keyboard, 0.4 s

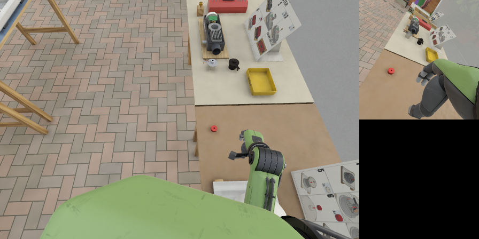R 247 657 216, 0 100 0, 29 0 96, 56, tips 15 11 124, 24 82 125, 6 82 125, -10 40 66. Base. Camera 878, 0 89 46, 100 0 0

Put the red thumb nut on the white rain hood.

B 12 0 2.3
